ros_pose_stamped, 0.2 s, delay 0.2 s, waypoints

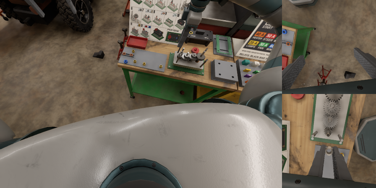R 527 -312 154, 0 0 -100, -92 40 0, 19. L 657 268 294, 0 0 -100, 0 100 0, 128. Head -10 69. Camera 111 -10 551, 35 -6 -93, -17 -98 0
right_pose: {position: {x: 0.5270, y: -0.3125, z: 0.1538}, orientation: {x: -0.546, y: 0.838, z: 0.001, w: 0.001}}
right_gripper: {position: 0.0189}
left_pose: {position: {x: 0.6570, y: 0.2677, z: 0.2941}, orientation: {x: 0.000, y: -1.000, z: 0.000, w: 0.001}}
left_gripper: {position: 0.1280}
head: {pan: -0.176, tilt: 1.201}

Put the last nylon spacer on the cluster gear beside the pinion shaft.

right_pose: {position: {x: 0.5056, y: -0.3826, z: 0.1416}, orientation: {x: -0.544, y: 0.839, z: 0.000, w: -0.001}}
right_gripper: {position: 0.0000}
left_pose: {position: {x: 0.6568, y: 0.2669, z: 0.2945}, orientation: {x: 0.000, y: -1.000, z: -0.001, w: 0.001}}
head: {pan: -0.186, tilt: 1.192}
